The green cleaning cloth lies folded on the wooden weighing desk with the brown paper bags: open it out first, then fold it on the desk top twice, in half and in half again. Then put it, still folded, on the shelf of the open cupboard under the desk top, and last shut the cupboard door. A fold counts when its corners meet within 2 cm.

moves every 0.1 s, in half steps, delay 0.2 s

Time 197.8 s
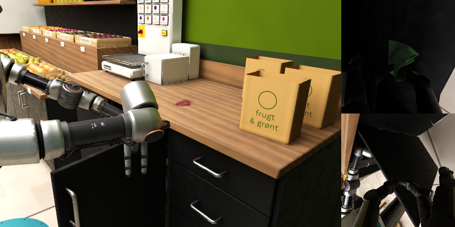C520 R473598439484579559520561424000t500493644i523591638m500507646r477593637e414559357 L483685576549576542442565451000t500505645i523423645m500487647r477423645e384596560

Le500498502
L500500500e500500516
Le499502506
hold
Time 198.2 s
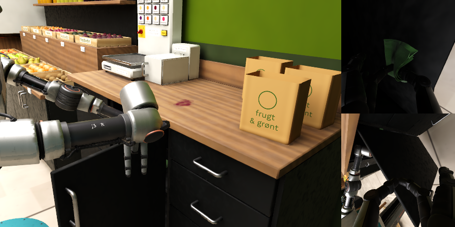C520 R473598439484579559520561424000t500493644i523591638m500507646r477593637e414559357 L483686574546580539439560448000t500505645i523423645m500487647r477423645e384597554

hold
hold
hold
hold
hold
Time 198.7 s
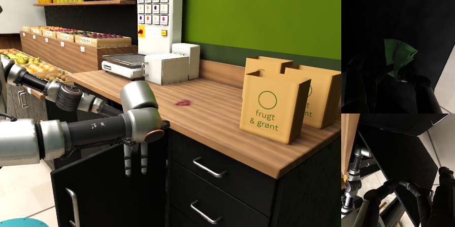C520 R473598439484579559520561424000t500493644i523591638m500507646r477594637e414559357 L483686574546580539439560448000t500505645i523423645m500487647r477423645e384598554

hold
L498504488498502502500e502494502
L497506482495502505500e503492506
L494506487495500507500e504490501
L492508485495498507500e506486489
L492506487e508492489
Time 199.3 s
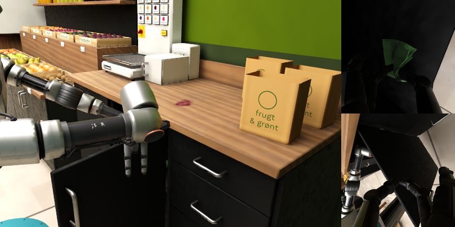C520 R473598439484579559520561424000t500493644i523591638m500507646r477594637e414559357 L482687572544582537437557447000t500505645i523423645m500487647r477423645e385597555

L497502494500500502500e501496494
Le502498500
hold
hold
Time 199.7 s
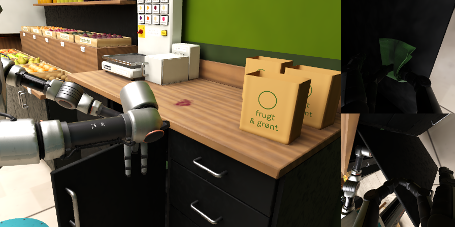C520 R473598439484579559520561424000t500493644i523591638m500507646r477594637e414559357 L481688570542584536436555446000t500505645i523423645m500487647r477423645e385595553

hold
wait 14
L505500493501508496500e478540542
L503504483505516491500
L496514476505518491500e472542545
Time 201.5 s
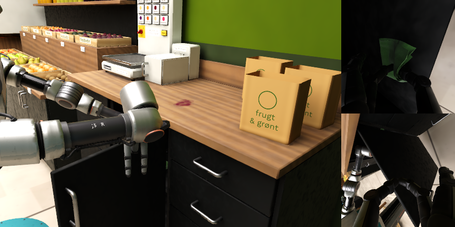C520 R473598439484579559520561424000t500493644i523591638m500507646r477594637e414559357 L482688570542583536436555447000t500505645i523423645m500487647r477423645e386595553

L500512474505520491500e486518526
L502512475505522493500e491512520
L501516478502522498500e492508511
L499516482498520500500e497504507
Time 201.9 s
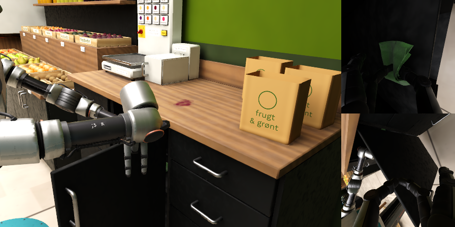C520 R473598439484579559520561424000t500493644i523591638m500507646r477594637e414559357 L482690564553579532433562459000t500505645i523423645m500487647r477423645e380604564

L498516484498520500500e501500506
L498510490e498500502
L502502498498504500500e500502500
hold
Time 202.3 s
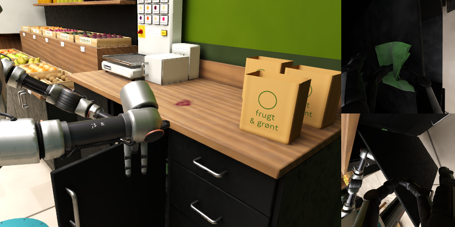C520 R473598439484579559520561424000t500493644i523591638m500507646r477594637e414559357 L482694561557578524428562470000t500505644i523423645m500487647r477423645e379605565

hold
hold
L500496500t500493496i500498499m500516493r500498499
L500494500t500502499i500489495m500508496r500489495
L498494500t500513500i500479488m500497498r500484492
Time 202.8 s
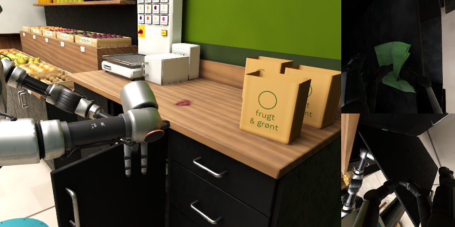C520 R473598439484579559520561424000t500493644i523591638m500507646r477594637e414559357 L482694560557579523428562470000t500505645i523423645m500487647r477423645e379605565

L498496500t500517500m500492499r500481488
L498496500t500517500i500484488m500489500r500485490
L496496499t500511500i500493494m500492501r500489491
L485498494t500505501i500495496m500497501
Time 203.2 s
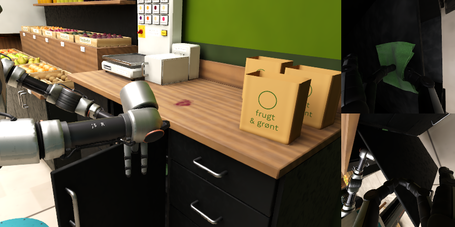C520 R473598439484579559520561424000t500493644i523591638m500507646r477594637e414559357 L482692560558579523428562470009t500513644i523406636m500486646r477409638e379605567

L472498486e494496537
L459498484500500502500
L451496481t500499500
L453482481
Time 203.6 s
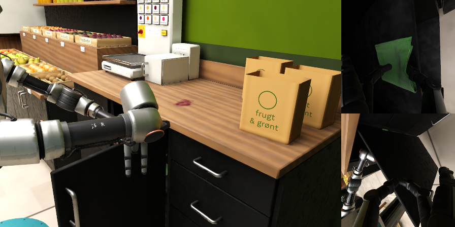C520 R473598439484579559520561424000t500493644i523591638m500507646r477594637e414559357 L478692559558578523428562470027t500523645i523399630m500479647r477398630e377605573

L463468485
L479458493500492500500
L496450499500484502500
L507452503500482502500
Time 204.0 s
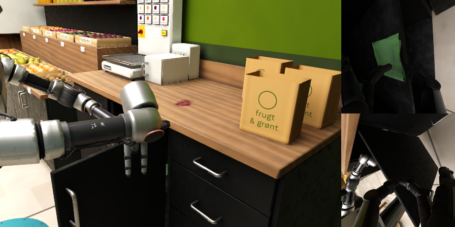C520 R473598439484579559520561424000t500493644i523591638m500507646r477594637e414559357 L468688555558579523427562470026t500523645i523398629m500479647r477398629e374603584

L509460503500484500500
L507476503500490500500
hold
hold
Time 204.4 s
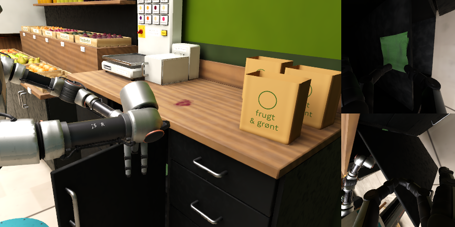C520 R473598439484579559520561424000t500493644i523591638m500507646r477594637e414559357 L468678555554578530432562461026t500523645i523398629m500479647r477398629e376599585

L500500500
L501500504
L511506517500502500500
L521512531500506498500
L527516542502510498500
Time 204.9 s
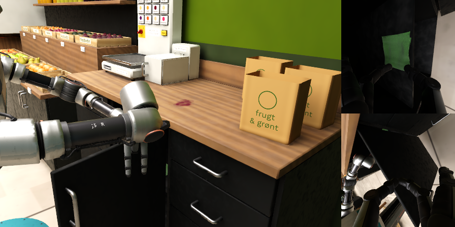C520 R473598439484579559520561424000t500493644i523591638m500507646r477594637e414559357 L469677556554579531432562460026t500523645i523397629m500479647r477398629e376598585

L530518552502512498500
L533518554502512498500
L532518552501510496500
L529524546499508496500
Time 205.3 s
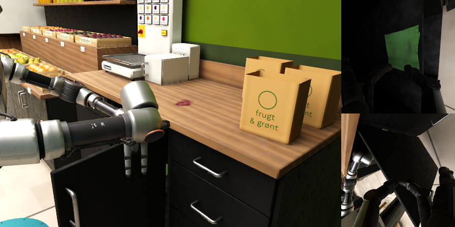C520 R473598439484579559520561424000t500493644i523591638m500507646r477594637e414559357 L475680565556578528430563465026t500523645i523397629m500479647r477398629e376598585

L526528540500506498500
L521530529
L513530520500502498500
L504526512
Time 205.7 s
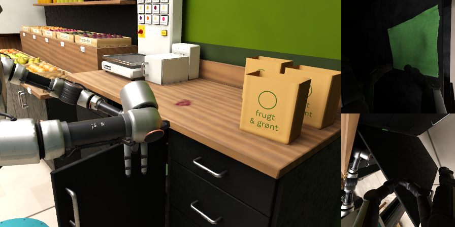C520 R473598439484579559520561424000t500493644i523591638m500507646r477594637e414559357 L481685575559577524429564470026t500523645i523397629m500479647r477398629e377600581

L499520506
L497514505
L495506505
L493500509
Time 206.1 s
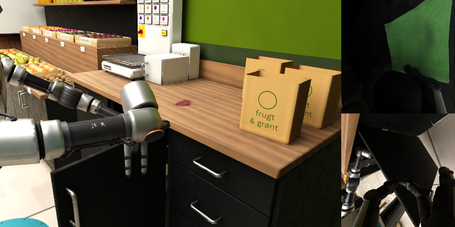C520 R473598439484579559520561424000t500493644i523591638m500507646r477594637e414559357 L483691579560577524429564470026t500523645i523397629m500479647r477398629e377603575

L493500509
L493500507
L495500505
L497498505
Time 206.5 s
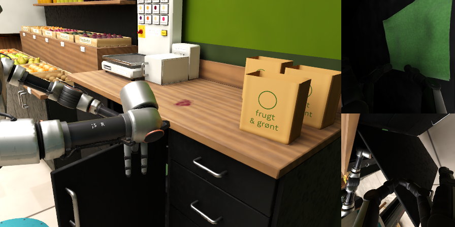C520 R473598439484579559520561424000t500493644i523591638m500507646r477594637e414559357 L481692580560576524429564471026t500523645i523397629m500479647r477398629e376603578

L498494502
L498478498
L495462491
L488454474
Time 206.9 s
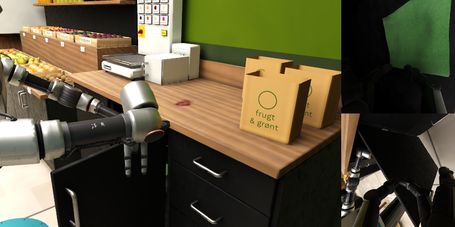C520 R473598439484579559520561424000t500493644i523591638m500507646r477594637e414559357 L481691581560576524429564471026t500523645i523397629m500479647r477398629e375603580

L481454452500498502500
L476466437500492502500
L477478431499488504500e506500489
L479484428499488504500
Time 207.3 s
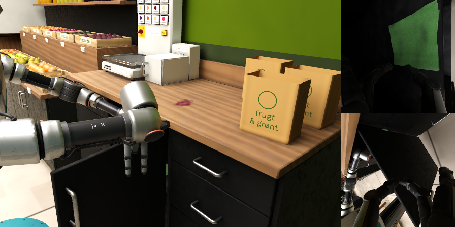C520 R473598439484579559520561424000t500493644i523591638m500507646r477594637e414559357 L478682575560576524430564470026t500523645i523398629m500479647r477398629e374598588

L477488433499488504500
L481490442499488504500
L487494455500490502500
L492498477500496502500
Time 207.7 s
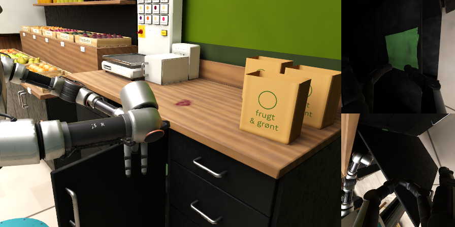C520 R473598439484579559520561424000t500493644i523591638m500507646r477594637e414559357 L473678560556578529431563463026t500523645i523397629m500479647r477398629e376598585

hold
L500500500
hold
L500500502
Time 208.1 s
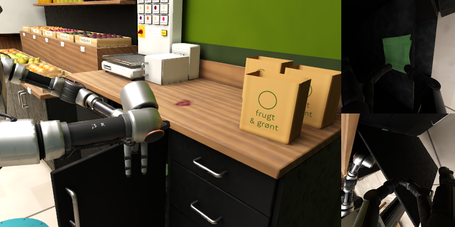C520 R473598439484579559520561424000t500493644i523591638m500507646r477594637e414559357 L470677554553579531432562460026t500523645i523397629m500479647r477398629e377598582

L501504520500502500500
L504510542500506498500
L505514558502510498500
L505514562502510498500
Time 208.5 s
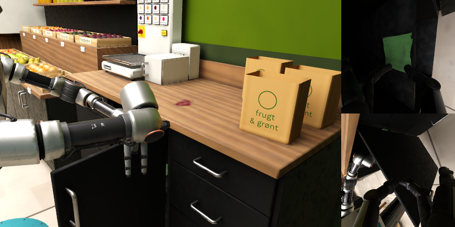C520 R473598439484579559520561424000t500493644i523591638m500507646r477594637e414559357 L471677557554579530432562461026t500523645i523397629m500479647r477398629e377598583

L506514566500510498500
L506516566500510498500
L506520564501510496500
L505524560502508498500
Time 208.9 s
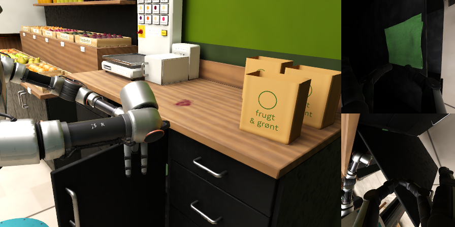C520 R473598439484579559520561424000t500493644i523591638m500507646r477594637e414559357 L472681571557578526430563467026t500523645i523397629m500479647r477398629e373598590

L506532552500504498500
L506538542
L504540528
L500538514
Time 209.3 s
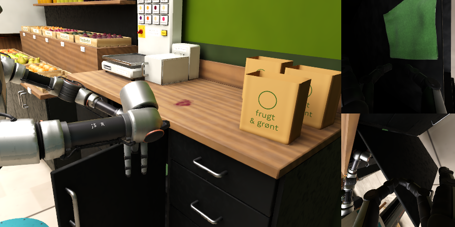C520 R473598439484579559520561424000t500493644i523591638m500507646r477594637e414559357 L474687584560577524429564471026t500523645i523397629m500479647r477398629e371600593

L499530506
L498522500
L498512500
Lt500504501
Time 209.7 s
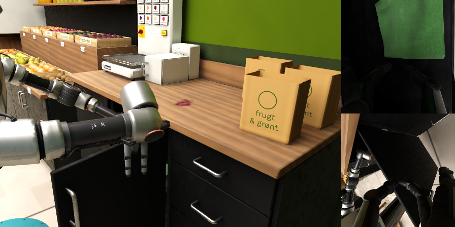C520 R473598439484579559520561424000t500493644i523591638m500507646r477594637e414559357 L474694587560576524429564471024t500521644i523397629m500479647r477398629e371604589

hold
Lt500506502
L500502500500498500500t500507503
L499486496502490498500t500508503
L498468488503480495500t500509503
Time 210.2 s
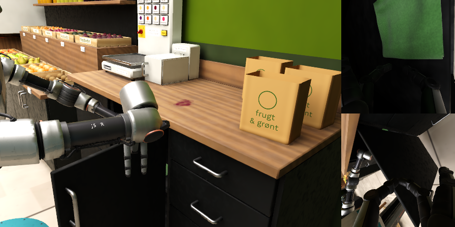C520 R473598439484579559520561424000t500493644i523591638m500507646r477594637e414559357 L474695586560576524429564471022t500519643i523397629m500479647r477398629e371605588

L501456480503478495500t500504501
L505458469503480495500t500499500
L513476453503486495500t500497499e531478463
L517496443e536478446
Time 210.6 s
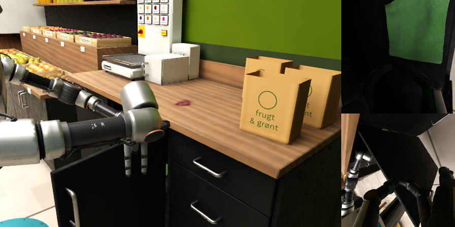C520 R473598439484579559520561424000t500493644i523591638m500507646r477594637e414559357 L474688583559574533436567463029t500526646i523397629m500479647r477398629e372602589

L517510451e526494445
L511522464500500502500e512510450
L503526479e506512463
L501522492e504506473
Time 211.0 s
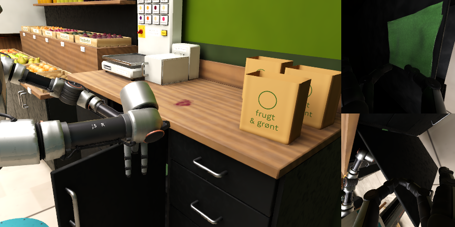C520 R473598439484579559520561424000t500493644i523591638m500507646r477594637e414559357 L477688573558573536439569461027t500523645i523397629m500479647r477398629e378599580

L498512500e502500490
L493504507e501496506
L491502509
L492500511
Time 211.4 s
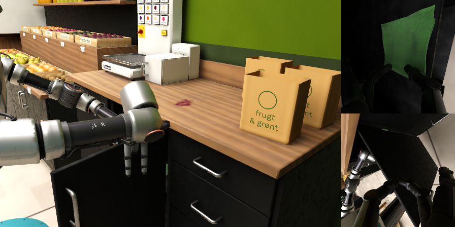C520 R473598439484579559520561424000t500493644i523591638m500507646r477594637e414559357 L477692571558573536438568461027t500523645i523397629m500479647r477398629e379601573

L494500511
L493500509
L491500509
L491500509
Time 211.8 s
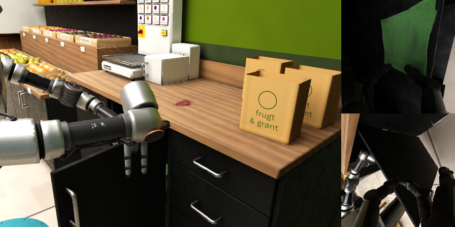C520 R473598439484579559520561424000t500493644i523591638m500507646r477594637e414559357 L475692573558573536438568461027t500523645i523397629m500479647r477398629e379600577

hold
hold
L500500500
hold
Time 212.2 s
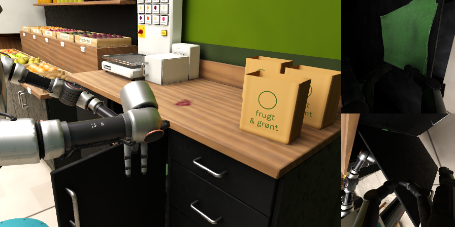C520 R473598439484579559520561424000t500493644i523591638m500507646r477594637e414559357 L474692575558573536438568461027t500523645i523397629m500479647r477398629e378600579

L500496500
L502480498
L506464489500502500500t500502500m500498500
L522464470498506502500t500506500m500494500
L535476452497508505500t500502500m500498500
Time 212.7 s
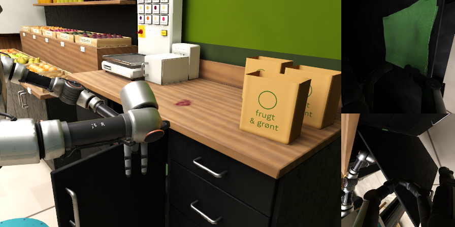C520 R473598439484579559520561424000t500493644i523591638m500507646r477594637e414559357 L474689574558573536438568461027t500523645i523397629m500479647r477398629e378598580

L538484446497510505500t500506500m500494500
L535484448499510504500t500501500m500499500
L528488457498508502500t500507500m500493500
L523492468498506502500t500510500m500490500
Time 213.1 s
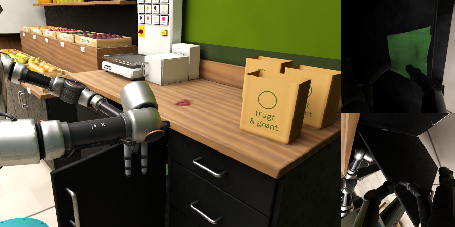C520 R473598439484579559520561424000t500493644i523591638m500507646r477594637e414559357 L481683564558576531434565464035t500527645i523397629m500474647r477398629e381596574

L513496482
hold
hold
hold
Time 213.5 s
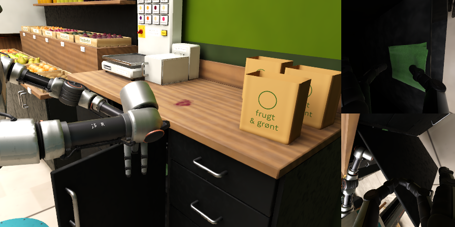C520 R473598439484579559520561424000t500493644i523591638m500507646r477594637e414559357 L485682558557577528431564466052t500536645i523397629m500465647r477398629e384595566

hold
R500504500 L500498500
R500510500e500510500 Le500504512
R500516500e500518500 Le501508518
R500522500e500524500 Le501508522
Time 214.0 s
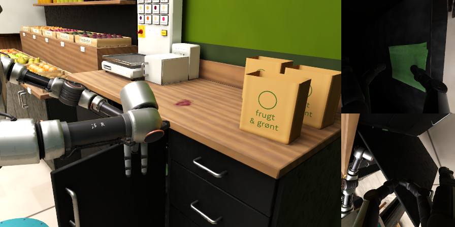C520 R473599439484579559520561424000t500493644i523591638m500507646r477594637e414559357 L485682558558577528431564466056t500538645i523397629m500464647r477398629e384595566

R500526500e500528500 Le501510522
R500530500e500532500 Le501512522
R500534500e500536500 L500498502e502512524
R500538500e500538500 Le502514524
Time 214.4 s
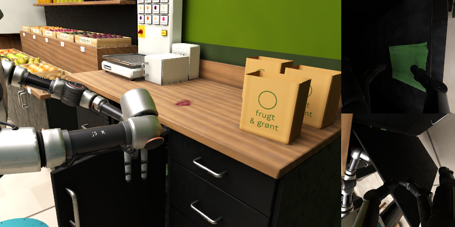C520 R473604439484579559520561424000t500493644i523591638m500507646r477594637e414564357 L485682558558577528431564466056t500538645i523397629m500464647r477398629e384598570

R500540500e500540500 Le501516522
R500540500e500540500 Le501516520
R500540500e500540500 Le501516518
R500538500e500538500 Le500516516
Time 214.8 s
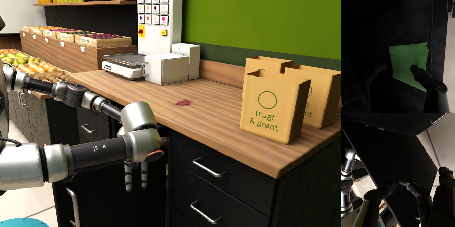C520 R473612439484579559520561424000t500493644i523591638m500507646r477594637e414573357 L485681558558577528432564466056t500538645i523397629m500464647r477398629e384601576

R500534500e500536500 Le500516514
R500530500e500532500 Le502514512
R500528500e500528500 L500502500e501512508
R500522500e500522500 Le499508504
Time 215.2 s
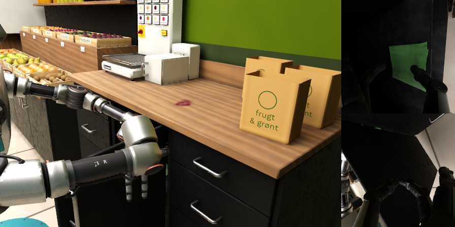C520 R473621439484579559520561424000t500493644i523591638m500507646r477594637e414581357 L485681558558577528431564466056t500538645i523397629m500464647r477398629e385605579

R500514500e500514500 L500502500
R500508500e500508500
L500502500
hold
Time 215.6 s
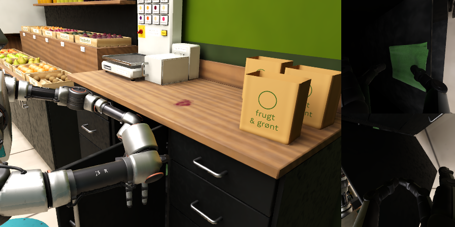C520 R473625439484579559520561424000t500493644i523591638m500507646r477594637e414586357 L485681558558577528431564466056t500538645i523397629m500464647r477398629e385607581

hold
L491502481
L484502462498500502500
L481502452
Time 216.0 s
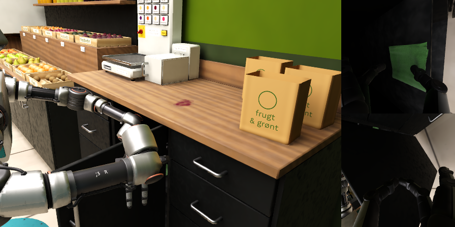C520 R473626439484579559520561424000t500493644i523591638m500507646r477594637e414586357 L485682558558577528431564466056t500538645i523397629m500464647r477398629e385607581

L478504449498500502500
L483510452499502504500
L487518457
L493534467
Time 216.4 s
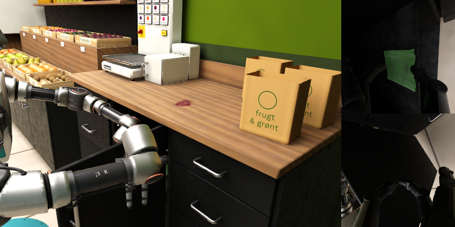C520 R473626439484579559520561424000t500493644i523591638m500507646r477594637e414586357 L481682548557578527431563465056t500538645i523397629m500464647r477398629e386607579

L498546476
L500552488
L501552492
L502542498
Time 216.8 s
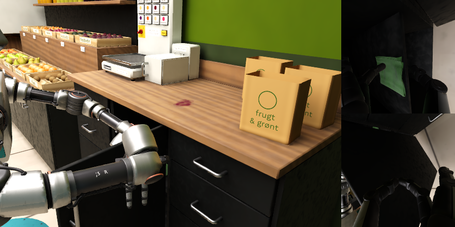C520 R473626439484579559520561424000t500493644i523591638m500507646r477594637e414586357 L479689541556579527429562465056t500538645i523397629m500464647r477398629e386611572

L500532500
L498520500
hold
hold
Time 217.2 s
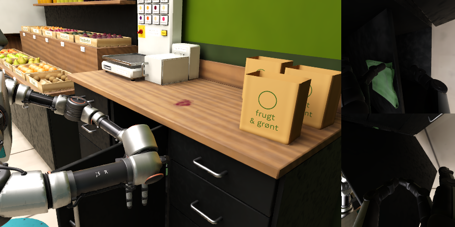C520 R473626439484579559520561424000t500493644i523591638m500507646r477594637e414586357 L480699540556579527429562466056t500538645i523397629m500464647r477398629e386616567

hold
L500508500
L498514500
L498514500
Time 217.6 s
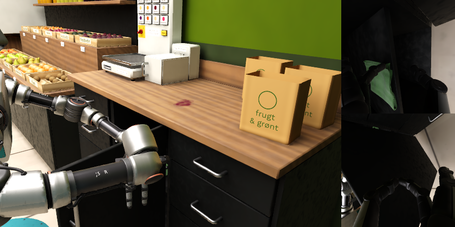C520 R473626439484579559520561424000t500493644i523591638m500507646r477594637e414586357 L479700540556579527429562466056t500538645i523397629m500464647r477398629e386617567

L500510500
hold
L498500498
L494500499
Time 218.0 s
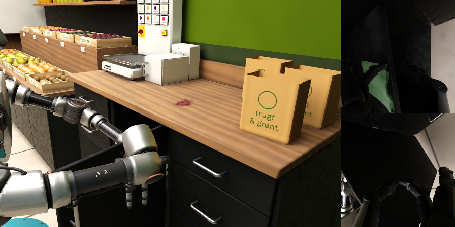C520 R473626439484579559520561424000t500493644i523591638m500507646r477594637e414586357 L479702540556579527429562465056t500538645i523397629m500464647r477398629e385618566

L492500501
L492500499
L492500499
L492500501
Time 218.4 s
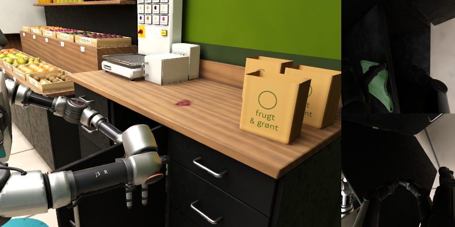C520 R473626439484579559520561424000t500493644i523591638m500507646r477594637e414586357 L478702540556579527429562466056t500538645i523397629m500464647r477398629e385618567

L494500501
hold
hold
L502494498
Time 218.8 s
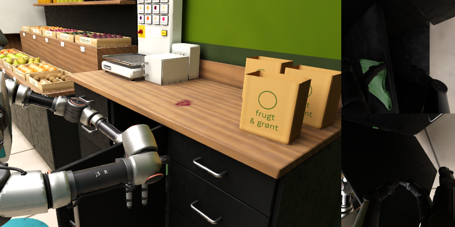C520 R473626439484579559520561424000t500493644i523591638m500507646r477594637e414586357 L476702540556578527429562466056t500538645i523397629m500464647r477398629e385618569

L505488495
L511490490
L516496487
L511506492
